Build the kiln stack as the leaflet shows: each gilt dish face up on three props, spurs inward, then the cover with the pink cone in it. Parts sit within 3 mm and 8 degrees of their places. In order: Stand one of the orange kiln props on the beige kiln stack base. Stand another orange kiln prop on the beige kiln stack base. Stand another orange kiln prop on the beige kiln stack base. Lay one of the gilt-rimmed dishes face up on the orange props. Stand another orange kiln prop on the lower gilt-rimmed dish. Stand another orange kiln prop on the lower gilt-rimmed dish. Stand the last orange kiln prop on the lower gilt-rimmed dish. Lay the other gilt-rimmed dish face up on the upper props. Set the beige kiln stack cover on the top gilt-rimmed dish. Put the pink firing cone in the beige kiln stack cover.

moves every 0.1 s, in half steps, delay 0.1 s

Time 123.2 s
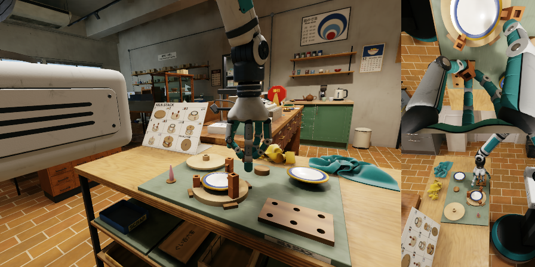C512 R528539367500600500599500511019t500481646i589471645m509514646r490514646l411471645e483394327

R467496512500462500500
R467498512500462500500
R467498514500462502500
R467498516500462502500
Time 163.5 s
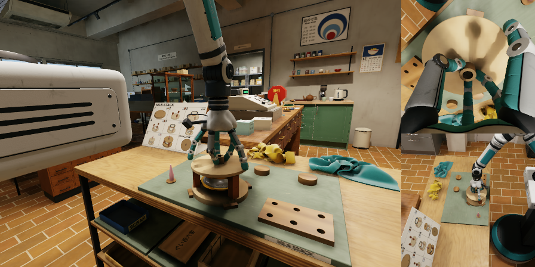C512 R512548383500600500553500585023t500478646i589471645m511515646r489515646l411471645e478399339

R500500498
R500500498
hold
R501500496
hold
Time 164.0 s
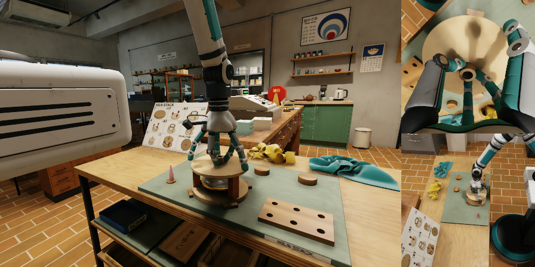C512 R512549383500600500553500585023t500478646i589471645m512515646r489515646l411471645e479400339

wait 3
R500500498
hold
Rt499516491r511488490
hold
R500502498t499513494m492489493r508491493
Rt500504498m497496498r503497498
R500500498t500499500m500501500r500500501
Rr499500500
R501500496m501501500r500501500
Rt500500499m501501500r499501500
Rt500497500i504499498m503504500r497504500l496499498
Rt500492500i510497495m506509500r494509500l489497494
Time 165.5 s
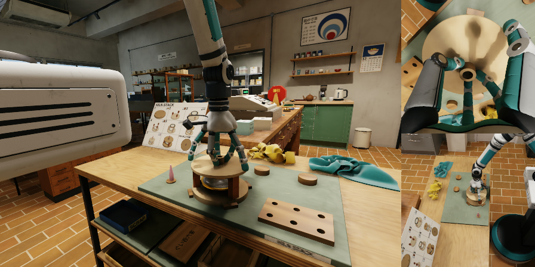C512 R512549383500600500553500585028t500475646i589471645m513516646r488516646l411471645e479400339

Rt500492500i517494491m507511500r492511500l487496492
Rt500493501i513495492m506510501r493510501l487496492
R498498498t500495501i512496491m504507501r495507501l489496492
Rt500498501i508498493m501502501r498502501l489496491
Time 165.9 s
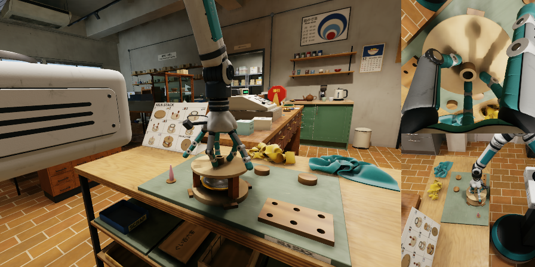C512 R512549383500600500553500585049t500467646i605466636m519526646r481526646l396467637e479400340

Rt500506498i507498494m497495499r504495499l495498496
Rt500514495i501500499m492489496r508489496l502501502
Rt500519492i495501504m490485493r511485493l506502505
Ri493502506m492489494l506502505
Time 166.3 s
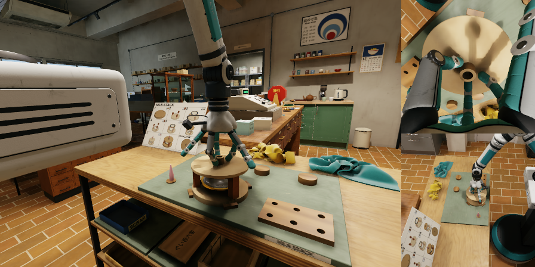C512 R512549383500600500553500585034t500476643i610465632m515521644r485520644l391465633e479400340

R502490498t500491505i504498496m505507504r495507504l495498495
R502482498t500488506m507509505r493510505
R500472498t500487505i504499496m507510505r493510505
R496468499500502500500t500496501i504499496m502503501r497504501
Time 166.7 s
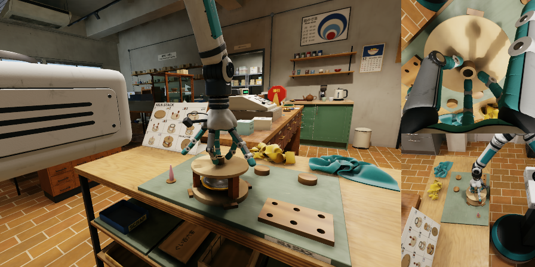C512 R512547383500600500553500585043t500470647i609464632m517524646r483524646l389464630e478399339

R483464505500506500500t500501499r500500499
R470466511500512500500i502499498r501499499l499500500
R450478519500518500500t500502499i502499498
R434490529500524500500
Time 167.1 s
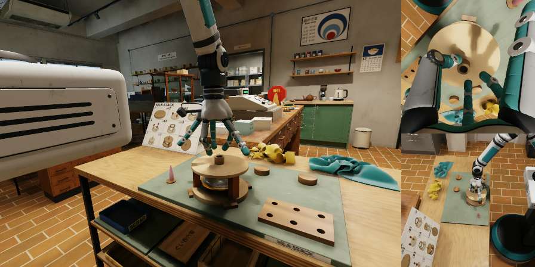C512 R507540385500600500559500581047t500469647i609464633m518525647r482525646l387463628e474395336

R427494532500528500500i504499496
R429494532502528500500
R429496532502528502500
R429498532500528502500
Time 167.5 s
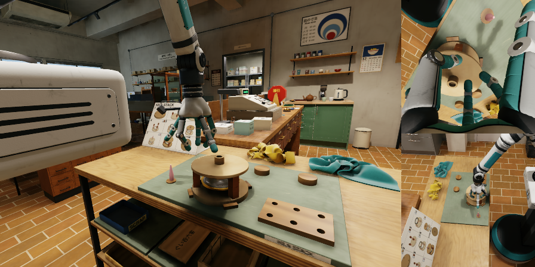C512 R493539392501600500572499569046t500469646i609464633m518525647r482525646l387463629e466393338

R429500532500528500500
R429504532502526500500
R439520526502524502500
R452538518502520502500
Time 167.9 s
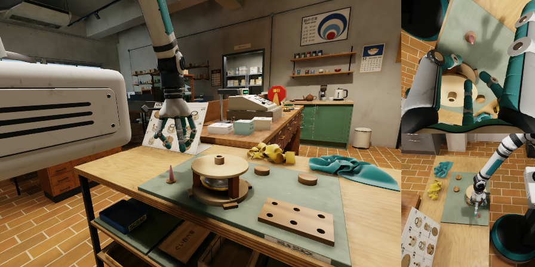C512 R476540400501600500586499551046t500469646i609465633m518525647r482525646l387463629e459394342

R472552509502512500500
R489554504500506500500
R498548502
R500538500
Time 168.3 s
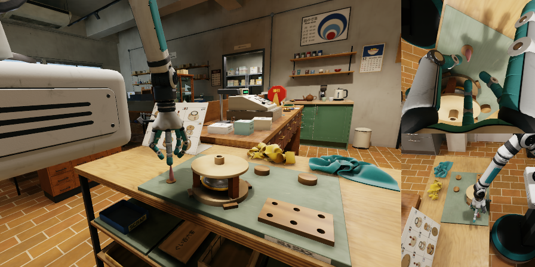C512 R471549402501600500590500544046t500469646i609465633m518525647r482525646l387463629e458400350

R500528498
R499520496
R499514496
R499512496
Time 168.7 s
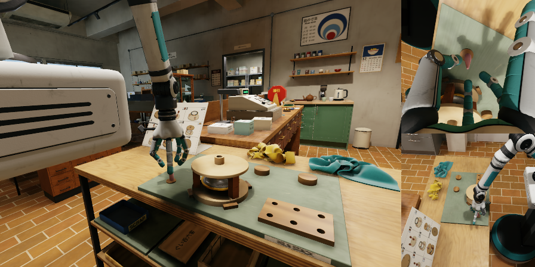C512 R471557402500600499590500544046t500469646i609465633m518525647r482525646l387463629e459405354

R501506496
hold
hold
hold
R500502498
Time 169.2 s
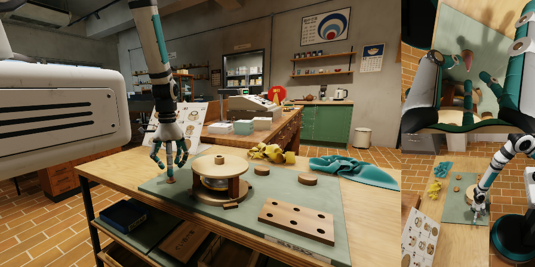C512 R471558402500600500590500544046t500469646i609465633m518525647r482525646l387463629e459406355

R500506498
R500510498
R500514498
R500518500
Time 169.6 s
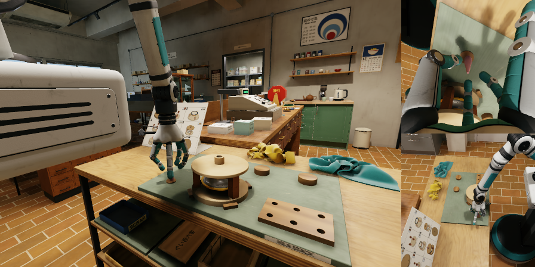C512 R471560402500600500590500544046t500469646i609465633m518525647r482525646l387463629e459407356

R500520500
R500520498
R501518496
R501516496502500500500
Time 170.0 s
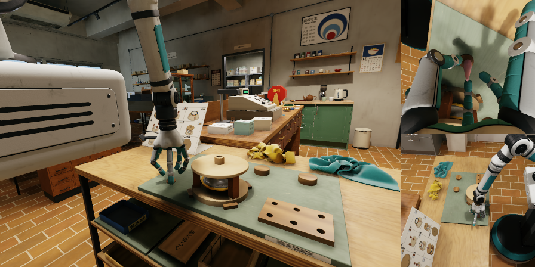C512 R470565402500600499590500544046t500469646i609465633m518525647r482525646l387463629e460410359

R500514498
R500510498
R500504498
hold
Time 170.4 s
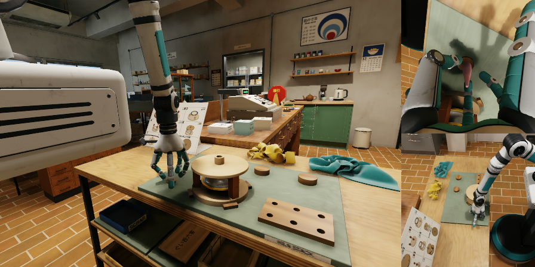C512 R471568403500600500590500544046t500469646i609465633m518525647r482525646l387463629e460412361

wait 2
Rt500503500m498497500r501498500
R500500498t500505500m497496500r502497500
Rm497496500r502497500
Rt500505500m497496500r503497500
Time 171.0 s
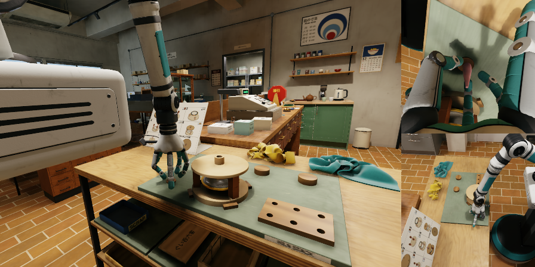C512 R470568403500600500590500544040t500473646i609465633m516523647r483523646l387463629e460413361

Rt500505500m497496500r503497500
R501498496t500505500m497496500r502496500
Rt500505500m497496500r502496500
Rt500505500m497495500r502496500
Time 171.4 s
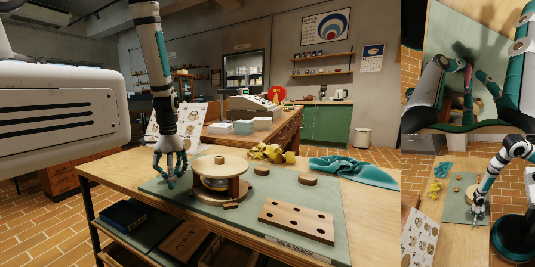C512 R470568402500600500590500544029t500479646i609465633m513518647r486519646l387463629e460413361

Rt500505500m497495500r503496500
Rt500505500m496495500r503496500
Rt500505500m496495499r503496500
Rt500505500m496495499r503496500
